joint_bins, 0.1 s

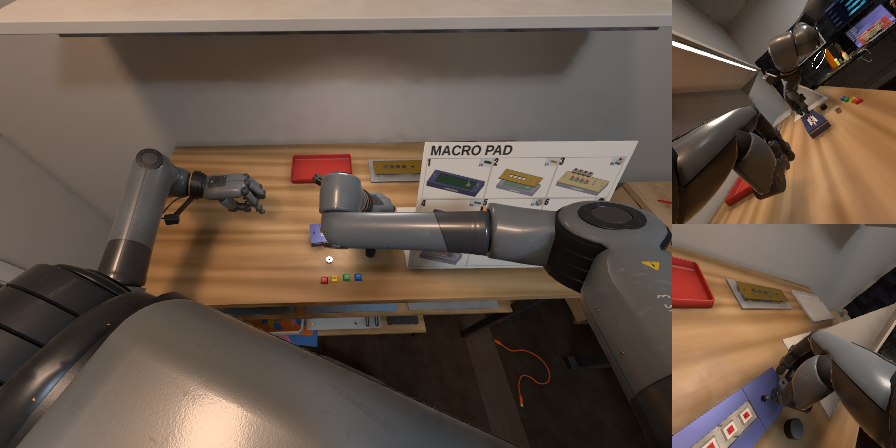R joints 75 15 -93 96 47 -98 136, 497 87 42, 0 0 -100, 81 -58 0, 18, tips 17 30 124, 25 64 125, 6 64 124, -13 40 66. L joints -14 31 29 107 102 -87 -71, 420 359 66, 25 -47 -85, -40 75 -53, 0, tips 23 -44 81, 23 -47 124, 6 -44 75, -13 -41 67. Torso joints 632. Head 22 56. Camera 116 27 595, 52 21 -83, 37 -93 0

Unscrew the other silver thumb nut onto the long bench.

128 128 128 128 128 128 128 32 128 130 128 128 126 128 128 126 128 128 128 128 128 128 128 128 128 128 128 0 128 128 128 128 128 128 128 128 128 128 128 128 128 128 128
